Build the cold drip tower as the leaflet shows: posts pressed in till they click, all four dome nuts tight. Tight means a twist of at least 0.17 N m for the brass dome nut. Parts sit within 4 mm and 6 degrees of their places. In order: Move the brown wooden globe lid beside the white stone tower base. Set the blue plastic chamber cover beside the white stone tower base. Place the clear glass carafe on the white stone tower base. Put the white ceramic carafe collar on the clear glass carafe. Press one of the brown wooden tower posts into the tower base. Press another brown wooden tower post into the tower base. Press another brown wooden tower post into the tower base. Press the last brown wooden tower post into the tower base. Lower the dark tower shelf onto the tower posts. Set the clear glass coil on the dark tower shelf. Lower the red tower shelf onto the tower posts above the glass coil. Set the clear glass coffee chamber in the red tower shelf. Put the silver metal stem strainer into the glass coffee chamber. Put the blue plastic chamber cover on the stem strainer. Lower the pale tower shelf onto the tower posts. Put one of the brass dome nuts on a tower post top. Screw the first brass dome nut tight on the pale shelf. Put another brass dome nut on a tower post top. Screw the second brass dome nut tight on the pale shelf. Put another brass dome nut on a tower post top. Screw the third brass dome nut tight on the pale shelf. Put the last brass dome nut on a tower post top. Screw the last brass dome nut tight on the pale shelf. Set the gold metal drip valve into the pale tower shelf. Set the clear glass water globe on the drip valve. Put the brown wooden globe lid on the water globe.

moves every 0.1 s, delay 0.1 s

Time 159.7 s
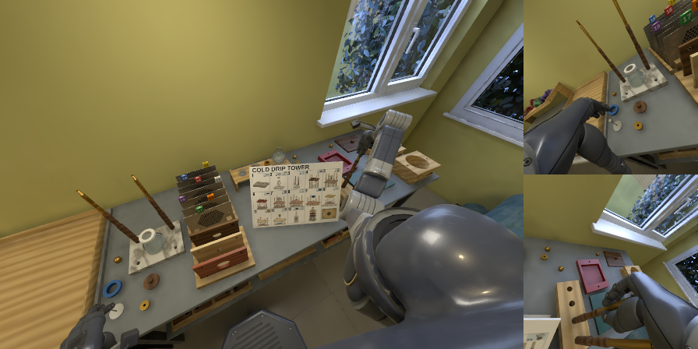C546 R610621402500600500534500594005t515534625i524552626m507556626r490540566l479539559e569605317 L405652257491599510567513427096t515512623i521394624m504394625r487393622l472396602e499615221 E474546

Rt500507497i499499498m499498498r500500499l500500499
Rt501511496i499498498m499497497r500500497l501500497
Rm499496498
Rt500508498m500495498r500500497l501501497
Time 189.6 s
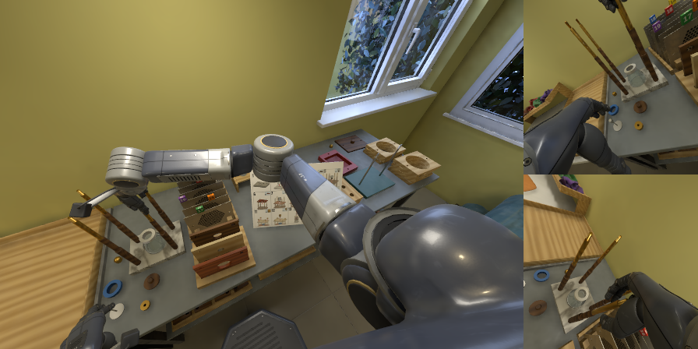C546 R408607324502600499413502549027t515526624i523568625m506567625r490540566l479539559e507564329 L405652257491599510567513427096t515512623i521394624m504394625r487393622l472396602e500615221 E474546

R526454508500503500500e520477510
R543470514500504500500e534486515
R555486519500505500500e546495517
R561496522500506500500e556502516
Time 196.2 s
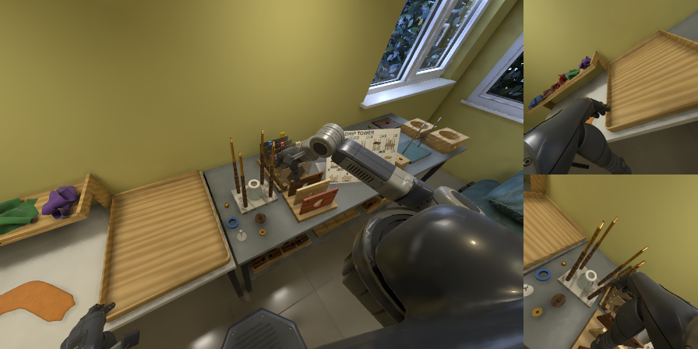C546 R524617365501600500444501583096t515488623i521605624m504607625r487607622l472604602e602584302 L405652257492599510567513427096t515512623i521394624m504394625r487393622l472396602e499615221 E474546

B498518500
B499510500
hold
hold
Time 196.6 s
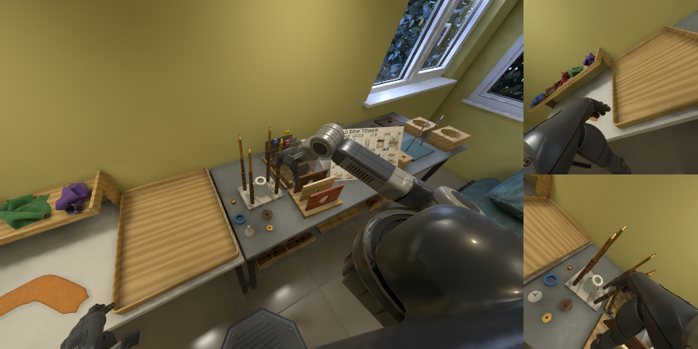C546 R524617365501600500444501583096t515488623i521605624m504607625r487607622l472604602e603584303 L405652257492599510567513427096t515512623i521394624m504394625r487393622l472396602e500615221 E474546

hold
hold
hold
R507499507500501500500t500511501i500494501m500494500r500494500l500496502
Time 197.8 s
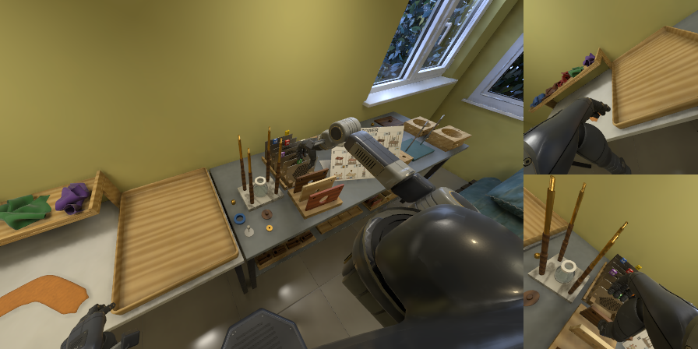C546 R550626392500600499455500589043t515521624i521579625m504579625r487579622l473583609e600586303 L405652257491599510567513427096t515512623i521394624m504394625r487393622l472396602e499615221 E474546

R527536528501505500500t500501500i500493500m500495500r500495500l500489500
R521535522501504500500t500502500i500495500m499495500r500495500l500495500
R515531515501503500500i500499500m500499500l500497500
R508526508t500507498i500497499m500498499
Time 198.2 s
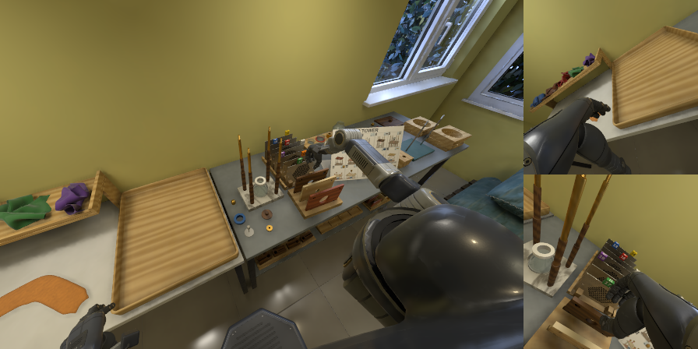C546 R561642404499600499461500592030t515525624i521569625m504570625r487569622l472571609e595592306 L405652257491599510567513427096t515512623i521394624m504394625r487393622l472396602e499615221 E474546

R502521502t500501500i500499500m500499500
R499511499t500503500i500497500m500498500
Rt500498500i500501500m500501500
Rt500498500i500500501m500499500
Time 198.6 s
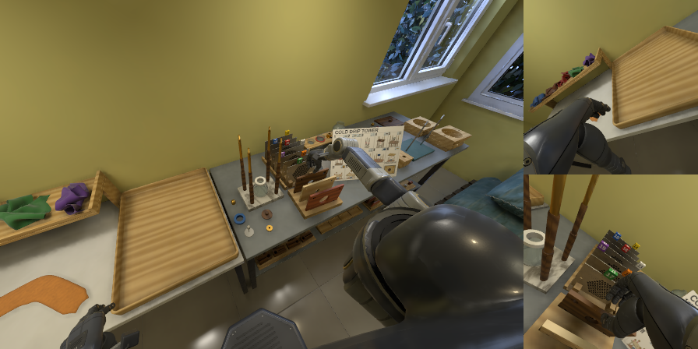C546 R562649406499600500462500592024t515529624i521567625m504568625r487568622l472570609e593595307 L405652257491599510567513427096t515512623i521394624m504394625r487393622l472396602e499615221 E474546

Ri500501500
R500500498t500499501
R499503498499500499500
R498508498
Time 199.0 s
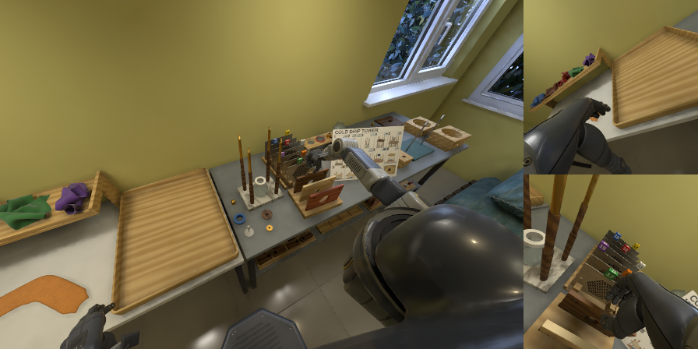C546 R562650405500600500462500592026t515526624i521567625m504567625r487568622l472570609e593595307 L405652257491599510567513427096t515512623i521394624m504394625r487393622l472396602e499615221 E474546

R498517499e496504502
R499524499e494507501
R499523499e493508501
R500518499
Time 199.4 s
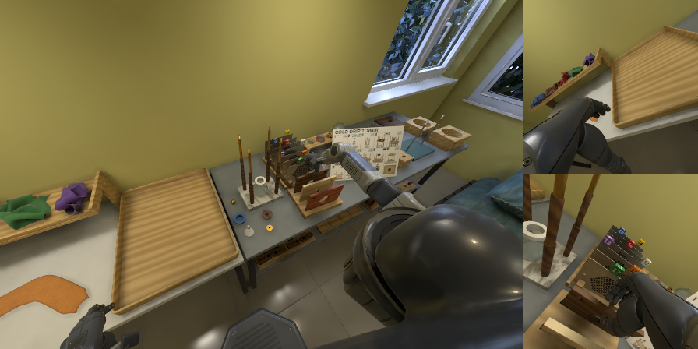C546 R562658405500600499462501592026t515527625i521568625m504567625r487568622l473570609e590597307 L405652257491599510567513427096t515512623i521394624m504394625r487393622l472396602e499615221 E474546

R500514498
R499509498
R500506499
R500504499
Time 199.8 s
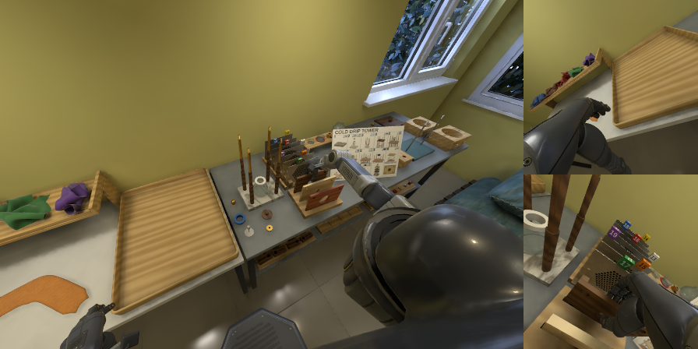C546 R562664405500600499462501592026t515527625i521568625m504567625r487568622l473570609e589599307 L405652257491599510567513427096t515512623i521394624m504394625r487393622l472396602e499615221 E474546

R499502498
hold
R500499499
hold
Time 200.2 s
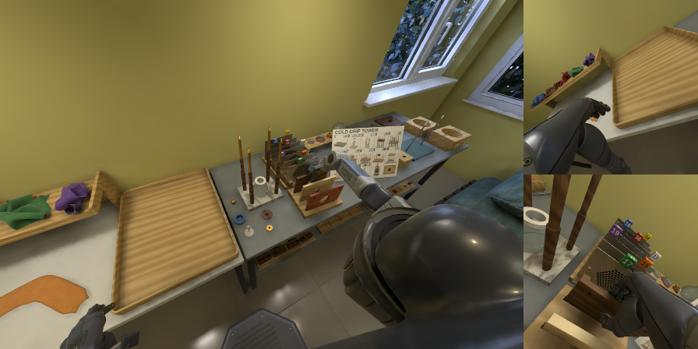C546 R562665405500600499462501592026t515527625i521568625m504567625r487568622l472570609e588600307 L405652257491599510567513427096t515512623i521394624m504394625r487393622l472396602e499615221 E474546

Rt500505500i500497500m500496500r500496500l500496500
Rt500506500i500496500r500495500l500495500
Rt500506500i500496500m500495500r500495500l500495500
Rt500505500i500496500m500495500r500495500l500495500
Rt500505500i500496500m500495500r500495500l500495500
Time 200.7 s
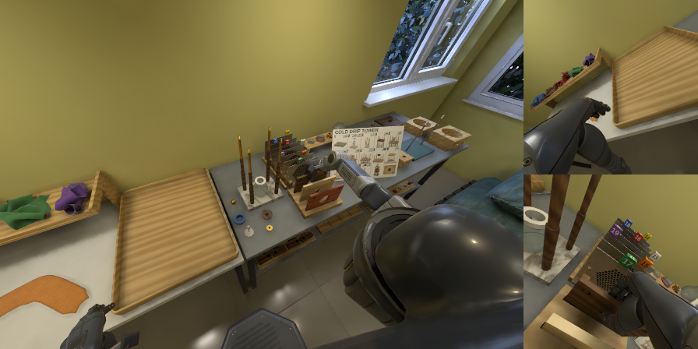C546 R562665405500600499462501592016t515533625i521564625m504562625r487563622l472565609e588600307 L405652257491599510567513427096t515512623i521394624m504394625r487393622l472396602e499615221 E474546

Rt500505500i500495500m500495500r500495500l500495500
Rt500505500i500495500m500495500r500495500l500495500
Rt500500499i500495500m499500500r500494500l500495500
Ri500495500m500501500r500500499l500495500
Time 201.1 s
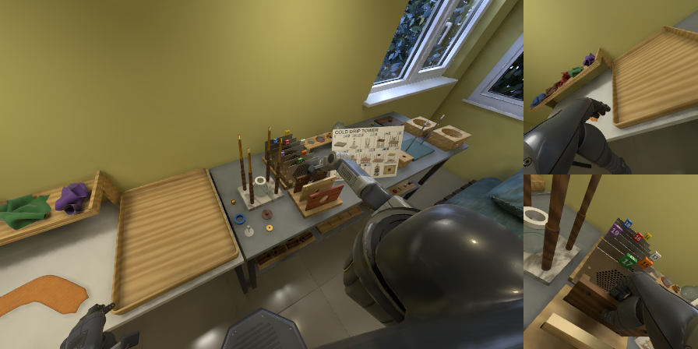C546 R562665405500600499462501592008t515535625i521558626m504558626r487557622l472558609e588600308 L405652257491599510567513427096t515512623i521394624m504394625r487393622l472396602e499615221 E474546

Rt501508498i500498499m500498499r500498499
Rt502519495i499496498m501495499r501498499
Rt502526491i499492496m500493497
Rt502526490i499490496m500493497r501496499l501498499
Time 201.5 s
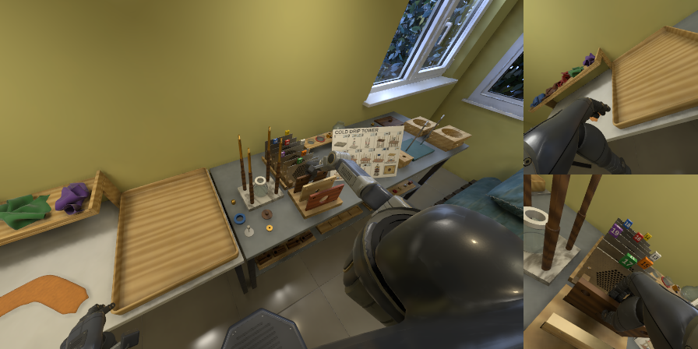C546 R562665405500600499462501592006t515536625i521557625m504557626r487557622l472555610e588600308 L405652257491599510567513427096t515512623i521394624m504394625r487393622l472396602e499615221 E474546

R500496499i500489496r500496498l501497499
R500483499
R499466499r500496498
R499450498i499490496e514480500
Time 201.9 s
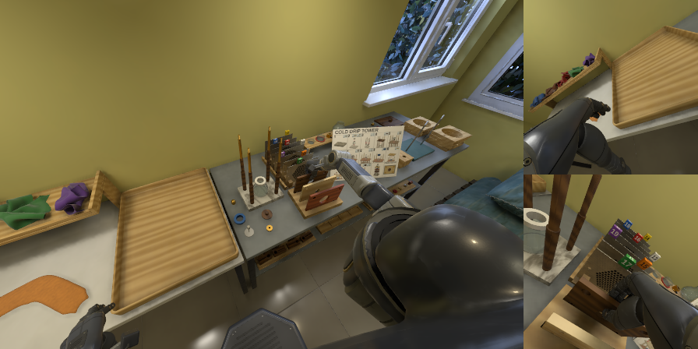C546 R562661405500600499461501592005t515537625i522556625m503557625r487556622l472555609e590598307 L405652257491599510567513427096t515512623i521394624m504394625r487393622l472396602e499615220 E474546

R500440498e515475502
R500436499i499488495r501498499e513472504
R499436499e511470506
R499438499e508470507
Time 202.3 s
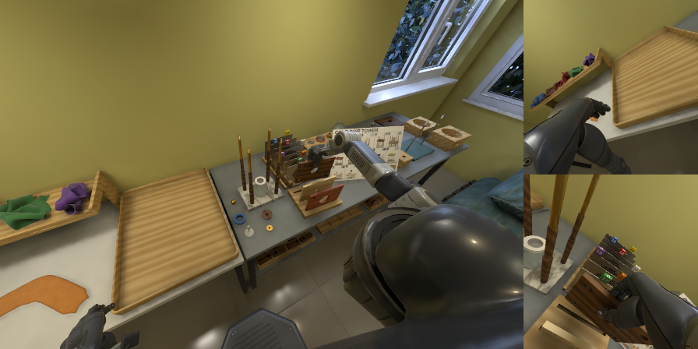C546 R562635405500600500462500592004t516538625i521558626m503557625r488555621l473553609e597586308 L405652257491599510567513427096t515512623i521394624m504394625r487393622l472396602e499615221 E474546

R499442499e505473507
R499449499e503475507
R499460498e501481506
R499477498e500488504
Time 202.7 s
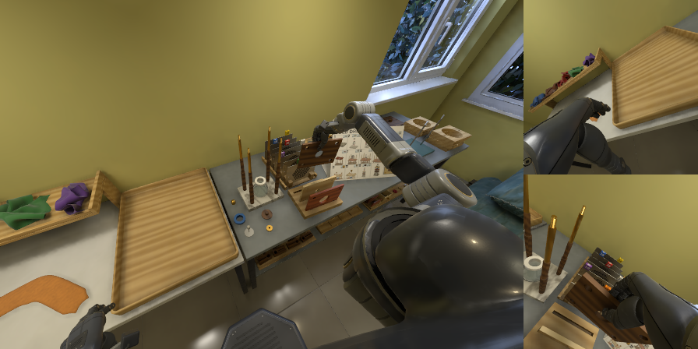C546 R562612405500600499462501592004t516538625i522558625m503557625r488555621l473553609e599575310 L405652257491599510567513427096t515512623i521394624m504394625r487393622l472396602e499615221 E474546

hold
R500499499t500523491i499487495r500499500
hold
hold
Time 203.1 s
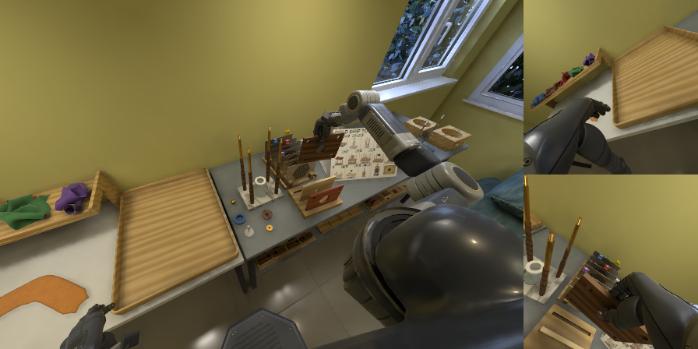C546 R562608405500600499462501592004t516538625i522558625m503557625r488555621l473553609e599574311 L405652257491599510567513427096t515512623i521394624m504394625r487393622l472396602e499615221 E474546

B499497503
B498490508
B498482514
B497475520
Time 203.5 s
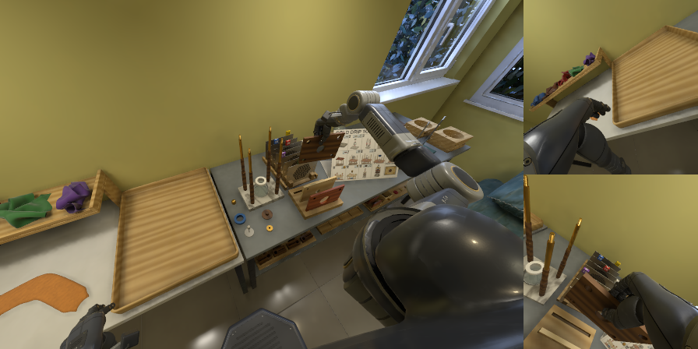C546 R563608405500600499462501592004t516538625i522558625m503557625r488555621l473553609e601574312 L405652257492599510567513427096t515512623i521394624m504394625r487393622l472396602e502615222 E474546

Rt499523490m501492496r500498499 B496468525
B495462530
B495456534
B494452538
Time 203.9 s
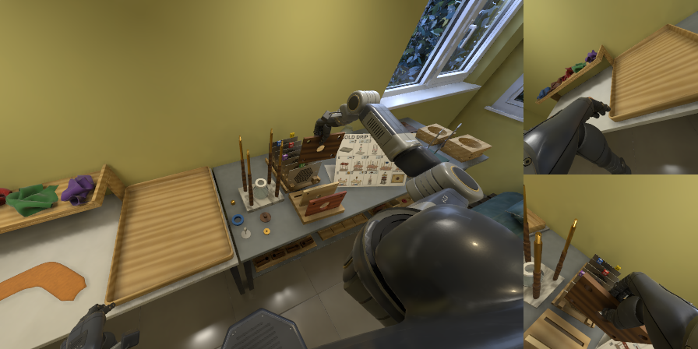C546 R562608405500600499462501592004t516538625i522558625m504557625r488555621l473553609e600574313 L405652257491599510567513427096t515512623i521394624m504394625r487393622l472396602e502615222 E474546

B494448542
B494444545
B494441546
B493440547
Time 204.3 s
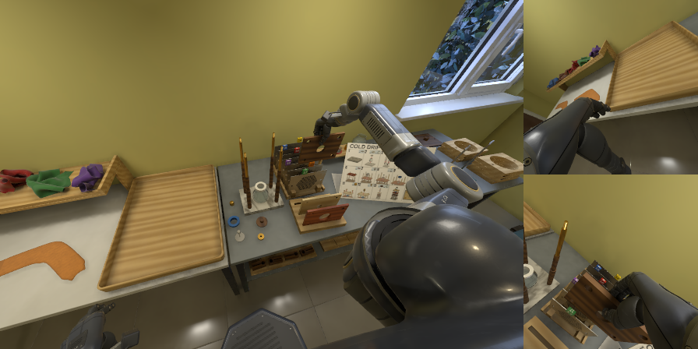C546 R562608406500600499462501592004t516538625i522558625m504556625r488555621l473553609e600574314 L405652257491599510567513427096t515512623i521394624m504394625r487393622l472396602e503615222 E474546

B493440548
B494440548
Rt498522491i498486495l501499500 B494441547
B494443545
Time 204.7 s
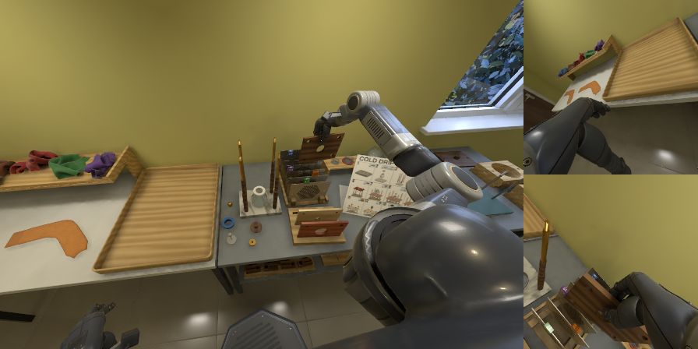C546 R562608406500600499462501592004t516538625i522558625m504556625r488555621l473553609e600574314 L404652257491599510567513427096t515512623i521394624m504394625r487393622l472396602e502615222 E474546

B494446543
B494450540
B494454536
B495459532
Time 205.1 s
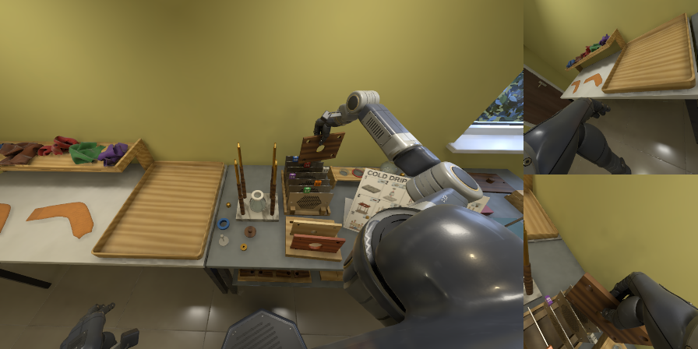C546 R562609405500600499462501592004t515538625i520558626m504556625r488555621l473553609e599574313 L404652257491599510567513427096t515512623i521394624m504394625r487393622l472396602e501615221 E474546

B496466527
B497472522
B497479517
B498486511
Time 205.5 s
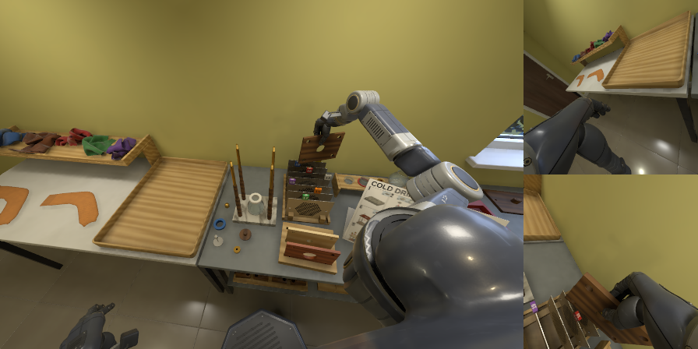C546 R561609405500600499462501592004t515538625i520558626m504556625r488555621l473553609e598574311 L404652256491599510567513427096t515512623i521394624m504394625r487393622l472396602e499615221 E474546

B499494505
hold
hold
hold
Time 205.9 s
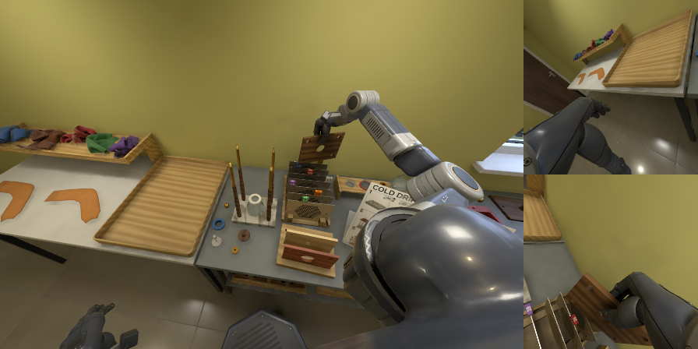C546 R562608405500600499462501592004t515538625i520558626m504556625r488555621l473553609e598574311 L404652256491599510567513427096t515512623i521394624m504394625r487393622l472396602e499615221 E474546

Rr500499500l499500500
hold
hold
hold
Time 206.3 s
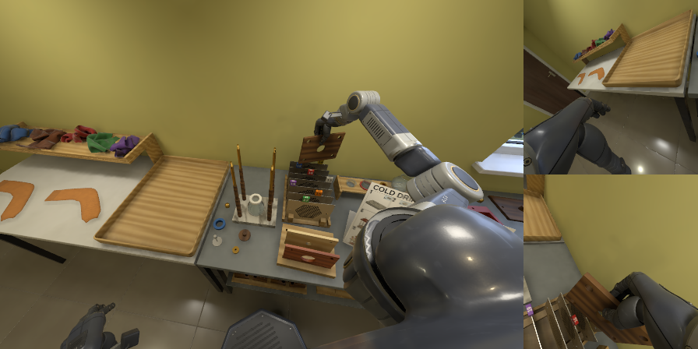C546 R562609405500600499462501592004t515538625i520558626m504556625r487555621l472553609e598574311 L405652257491599510567513427096t515512623i521394624m504394625r487393622l472396602e499615220 E474546

hold
R496483497501491493500
R494466495502482486500
R491454494504477482500
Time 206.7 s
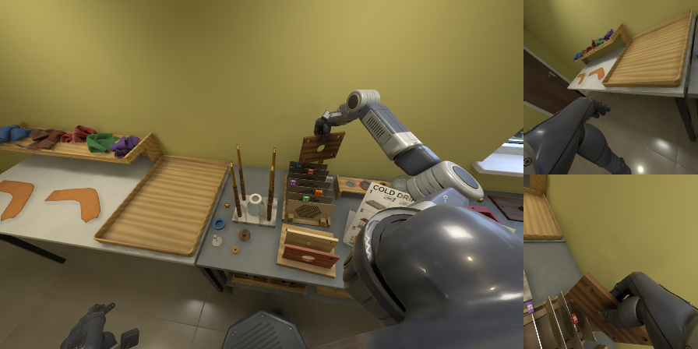C546 R561604405507600501453503588004t515538625i520558626m504556625r487555621l472553609e598569313 L405652257491599510567513427096t515512623i521394624m504394625r487393622l472396602e499615221 E474546

R489448492505473479500e494464510
R489445491506471477500e493460508
R489446490507471477500e493465505
R485449487507471477500e493469502
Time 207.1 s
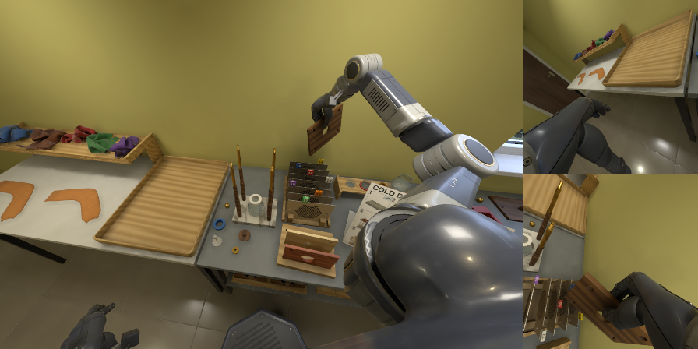C546 R559582403536592518424517563004t515538625i520558626m504556625r487555621l472553609e595554316 L405652257491599510567513427096t515512623i521394624m504394625r487393622l472396602e499615221 E474546

R479454484508472477500t498521491r500498499e491479505
R469466477509472476500e491497508
R460482471510473476500e494502506
R457500468511474476500e498500502
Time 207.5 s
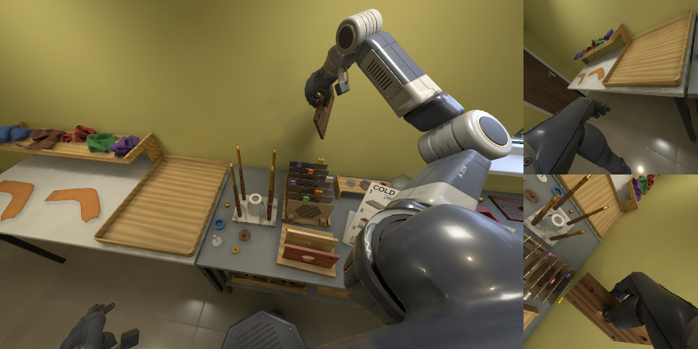C546 R548563396551571549414541531005t515538625i520558626m504556625r487555621l472553609e592549318 L405652257491599510567513427096t515512623i521394624m504394625r487393622l472396602e499615221 E474546

R457514467511474475500e499499501
R459524468511475474500e496498503
R460528470512476474500e490504509
R460528471512478473500e483507516
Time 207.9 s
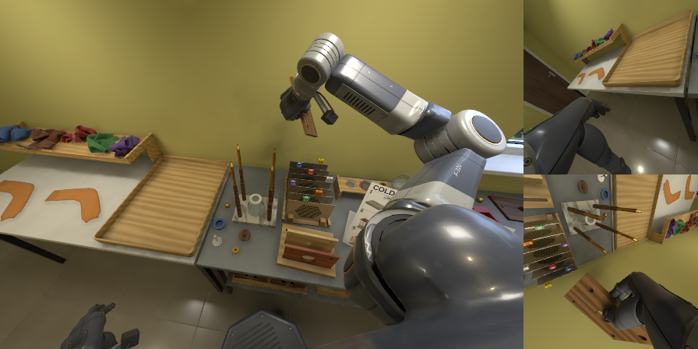C546 R529570384548539579429569509005t515538625i520558626m504556625r487555621l472553609e590549320 L405652257491599510567513427096t515512623i521394624m504394625r487393622l472396602e499615221 E474546

R460528471512479472500e473501520
R460528471512481470500e463490523
R461527471512484469500e449484526
R463525473511487470500e437481524
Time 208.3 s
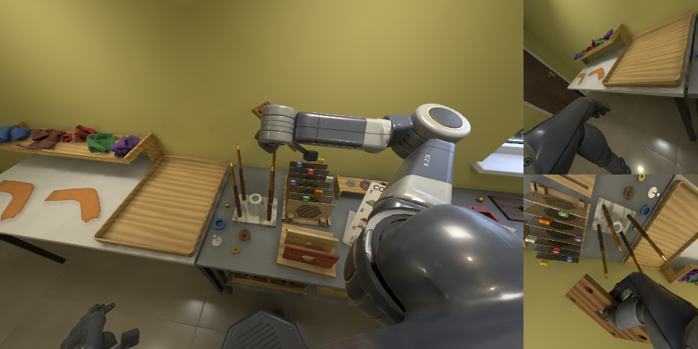C546 R511581372530505595464593507005t514537625i520557625m504556625r487555621l472553609e574546330 L405652257491599510567513427096t515512623i521394624m504394625r487393622l472396602e499615221 E474546

R467523476508491472500
R473518480506494476500
R479513484503497481500
R489506491501499489500
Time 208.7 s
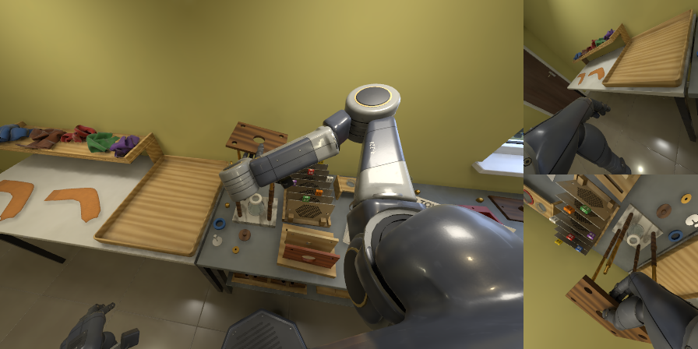C546 R497590363514484598502599516005t514537625i520557625m504556625r487555621l472553609e548544336 L405652257491599510567513427096t515512623i521394624m504394625r487393622l472396602e500615221 E474546

R497501496
hold
hold
hold
